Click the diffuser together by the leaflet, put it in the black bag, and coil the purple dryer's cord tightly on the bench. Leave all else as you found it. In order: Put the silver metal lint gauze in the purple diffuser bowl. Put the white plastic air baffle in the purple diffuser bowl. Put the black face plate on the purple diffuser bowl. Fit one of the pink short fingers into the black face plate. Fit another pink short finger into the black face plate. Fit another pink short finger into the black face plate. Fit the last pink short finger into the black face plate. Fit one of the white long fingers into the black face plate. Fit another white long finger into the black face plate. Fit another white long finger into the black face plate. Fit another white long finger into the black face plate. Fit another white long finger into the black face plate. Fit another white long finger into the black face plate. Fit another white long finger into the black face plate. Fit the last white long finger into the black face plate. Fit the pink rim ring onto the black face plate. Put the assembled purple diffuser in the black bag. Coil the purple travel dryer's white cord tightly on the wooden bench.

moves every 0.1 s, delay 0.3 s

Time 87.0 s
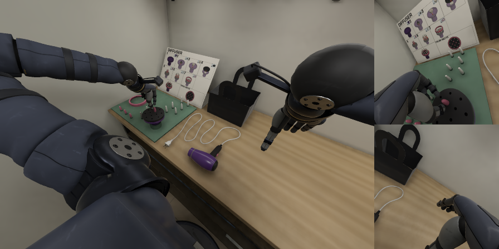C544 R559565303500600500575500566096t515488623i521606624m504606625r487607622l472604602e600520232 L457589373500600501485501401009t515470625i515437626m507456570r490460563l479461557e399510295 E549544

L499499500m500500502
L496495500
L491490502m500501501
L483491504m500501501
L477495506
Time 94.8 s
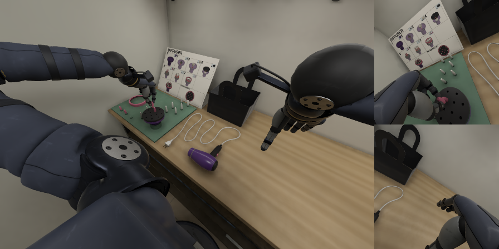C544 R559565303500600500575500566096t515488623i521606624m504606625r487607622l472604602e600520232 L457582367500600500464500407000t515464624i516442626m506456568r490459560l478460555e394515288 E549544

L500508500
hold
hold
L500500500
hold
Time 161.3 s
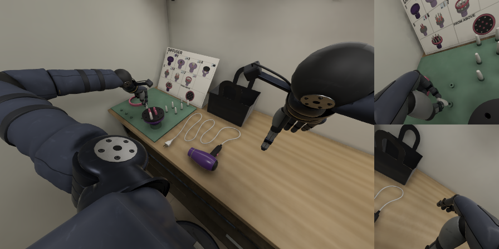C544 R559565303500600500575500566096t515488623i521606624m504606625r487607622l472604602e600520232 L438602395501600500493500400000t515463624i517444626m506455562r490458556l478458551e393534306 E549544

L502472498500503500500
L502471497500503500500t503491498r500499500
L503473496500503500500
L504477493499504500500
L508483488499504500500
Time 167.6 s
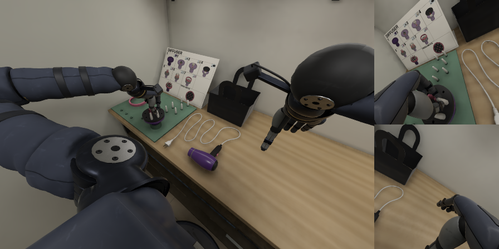C544 R559565303500600500575500566096t515488623i521606624m504606625r487607622l472604602e600520232 L463590362500600500468500405000t516463624i516444625m506455562r490457556l478458551e389529292 E549544

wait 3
Lt500490497
L500503500
L500502499
L499502499
L498501501
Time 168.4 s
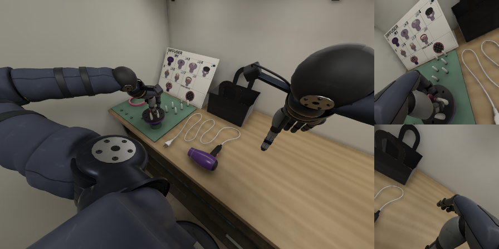C544 R559565303500600500575500566096t515488623i521606624m504606625r487607622l472604602e600520232 L463590362500600500468500405000t516463624i516444625m506455562r490457556l478458551e389529292 E549544

hold
hold
L501500501
L502501500
L501502500
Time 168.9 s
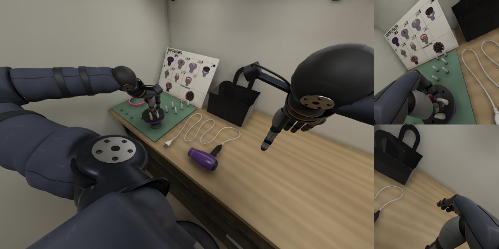C544 R559565303500600500575500566096t515488623i521606624m504606625r487607622l472604602e600520232 L462590362500600500468500405000t516463624i516444625m506455562r490457556l478458551e389529292 E549544

L500503500
L499503500
hold
hold
L501501500
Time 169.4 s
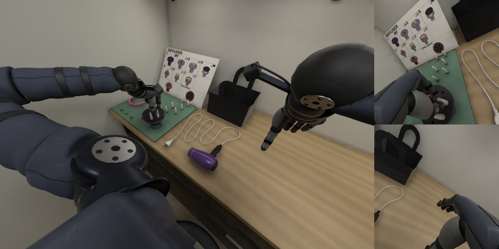C544 R559565303500600500575500566096t515488623i521606624m504606625r487607622l472604602e600520232 L463590362500600500468500405000t516463624i516444625m506455562r490457556l478458551e390529293 E549544

L502501499
L501501499
L499500498
hold
L500502500
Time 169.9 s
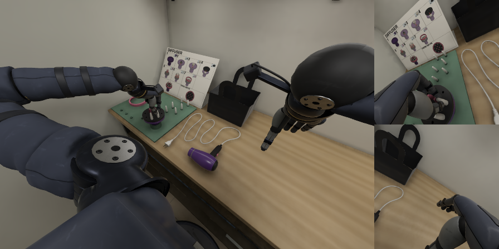C544 R559565303500600500575500566096t515488623i521606624m504606625r487607622l472604602e600520232 L463590361500600500468500405000t516463624i516444625m506455562r490457556l478458551e390529293 E549544

L500503500
L500503500
hold
L499503501
L499504501
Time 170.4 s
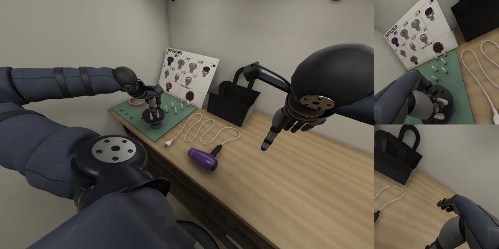C544 R559565303500600500575500566096t515488623i521606624m504606625r487607622l472604602e600520232 L463590361500600500468500405000t515463624i516444625m506455562r490457556l478458551e390529292 E549544

L499504500
hold
L500504500
L500505500
hold
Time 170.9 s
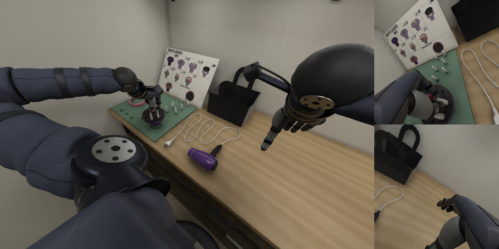C544 R559565303500600500575500566096t515488623i521606624m504606625r487607622l472604602e600520232 L463591361500600500468500405000t515463624i516444625m506455562r490457556l478458551e390529292 E549544

L500504500
hold
Lt502490497
L500500501500500500500
hold
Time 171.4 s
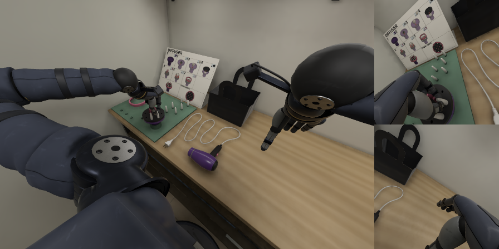C544 R559565303500600500575500566096t515488623i521606624m504606625r487607622l472604602e600520232 L463591361500600500468500405000t515463624i516444625m506455562r490457556l478458551e390529293 E549544

hold
hold
hold
hold
hold
L500500500
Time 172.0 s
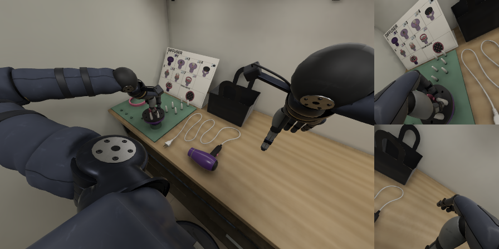C544 R559565303500600500575500566096t515488623i521606624m504606625r487607622l472604602e600520232 L463591361500600500468500405000t515463624i516444625m506455562r490457556l478458551e390529292 E549544

L500498500
L500498500
L500498500
hold
hold
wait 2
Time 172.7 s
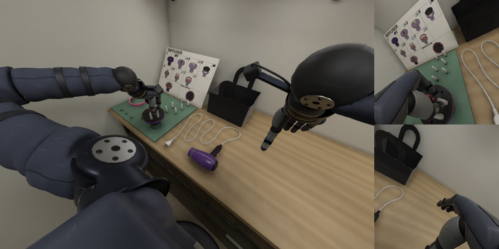C544 R559565303500600500575500566096t515488623i521606624m504606625r487607622l472604602e600520232 L463590361500600500468500405000t516463624i516444625m506455562r490457556l478458551e390529292 E549544

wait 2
Lt502493498i501507498
L500500499t500498499i500502499
Lt500501500i500499500
Lt500502500i500498500
L500497500t500503500i500497500
L500493500t500504500i499496500m500500501
L500488499t500504500i499495500m500500502r500500503l500501501
L499485499m500501507r500501504l501502505
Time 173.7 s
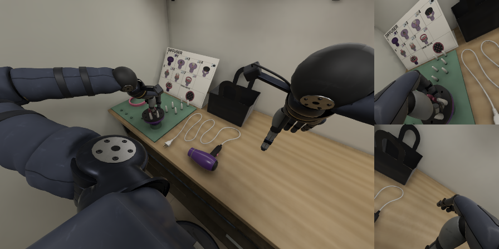C544 R559565303500600500575500566096t515488623i521606624m504606625r487607622l472604602e600520232 L463590361500600500468500405001t515465624i516442626m506455562r490457556l478458551e390529292 E549544

L499490500m500501505r500504505l501503505
L500496500m500501507r500502506l501502506
Lm500500505r500500504l500500503
Lm500500505r500499503l500500503
L500500500r500500502
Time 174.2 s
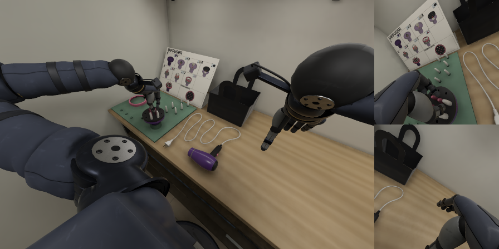C544 R559565303500600500575500566096t515488623i521606624m504606625r487607622l472604602e600520232 L463585361500600500468500405008t515469624i515437625m507456568r490459560l479460555e389528291 E549544

L501495503500499500500
L502491508500497500500l500500501
L502492515500496500500
L502495521500495500500
L503498526500494500500
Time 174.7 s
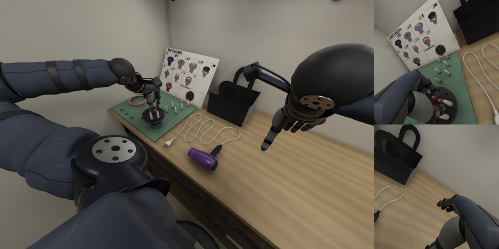C544 R559565303500600500575500566096t515488623i521606624m504606625r487607622l472604602e600520232 L463584362500600500469500405008t515470624i515437625m507456574r490459565l479461559e390528291 E549544

L503500527500493500500
L503501528500493500500
L503501529500493500500
L504500529501493500500
L504501528501493500500
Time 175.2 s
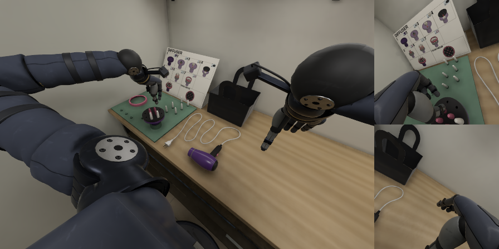C544 R559565303500600500575500566096t515488623i521606624m504606625r487607622l472604602e600520232 L464581373500600500478500402008t515470624i515437625m507456574r490460566l479461560e393529302 E549544

L504504527501493500500
L503508524500493500500
L502513519500493500500
L502517514501494501500
L502522509501494501500
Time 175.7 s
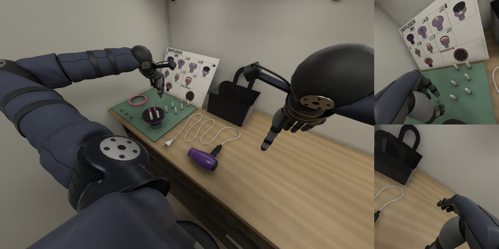C544 R559565303500600500575500566096t515488623i521606624m504606625r487607622l472604602e600520232 L466583389500600500491500400008t515470624i515437625m507456574r490460566l479461560e399533315 E549544

L501526506500493500500
L500526504500493500500
L500524503501493500500
L500525502
L500525501500499500500
